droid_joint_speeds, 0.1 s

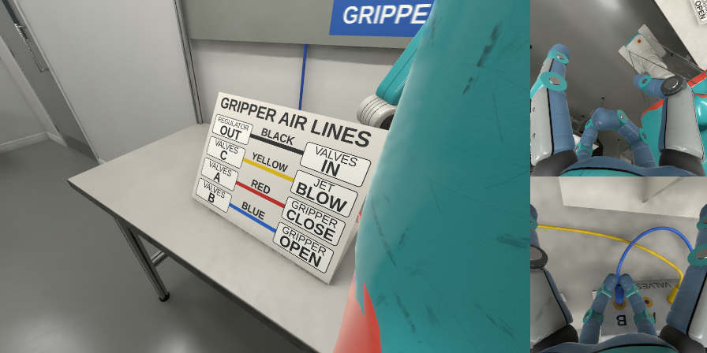R joints 14 96 -81 107 50 -24 90, 178 -580 46, 8 -8 -99, 71 -69 12, 92, tips 0 -95 109, 95 0 109, 0 10 125, -10 0 125. L joints 113 32 -58 73 -69 115 -16, 415 47 604, 0 0 -100, 0 -100 0, 50, tips 0 32 123, 73 0 123, 0 -32 123, 17 0 79. Torso joints 661. Base. Head -57 35. Camera 123 -74 412, 44 -69 -58, -84 -54 0

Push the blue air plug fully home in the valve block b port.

[0.02, 0.03, -0.02, -0.01, 0.09, 0.03, -0.09, 0.30, 0.000, 0.000, 0.000, 0.000, 0.000, 0.000, 0.000, 0.000, 0.000, 0.000, 0.000, 0.000, 0.00, 0.00, 0.00, -0.01, 0.00, 0.00, 0.00, 0.61, 0.000, 0.000, 0.000, 0.000, 0.000, 0.000, 0.000, 0.000, 0.000, 0.000, 0.000, 0.000, 0.000, 0.000, 0.000, 0.00, 0.00, 0.00]
